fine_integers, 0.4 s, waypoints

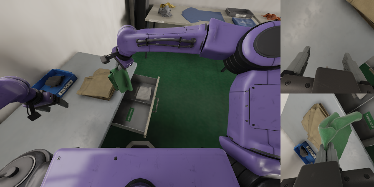R 522 117 1097, 33 37 -87, -59 -64 -50, 8. L 333 454 984, 13 5 -99, 29 -96 -1, 80. Base. Head 0 57. Camera 120 0 1453, 54 0 -84, 0 -100 0
52196,11725,109697,-24664,9587,-2503,761,33284,45377,98378,-30697,-4563,-2069,8027,0,0,0,3,10002

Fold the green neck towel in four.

52160,11696,109743,-24709,9503,-2526,422,33259,45367,98391,-30693,-4565,-2072,8081,-5,0,2360,7,10003
